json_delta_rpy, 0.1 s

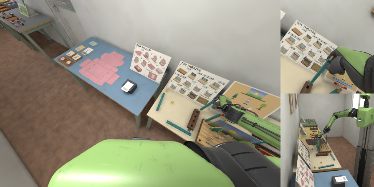R 408 -508 1058, 22 -6 -97, 82 -54 22, 15, tips 19 60 115, 22 82 126, 4 98 125, -9 33 67. Base. Camera 117 1 1664, 51 2 -86, 3 -100 0

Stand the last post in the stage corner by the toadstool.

{"arm": {"position": {"x": 0.2, "y": 0.1, "z": 1.1}, "grip": 0.00}}
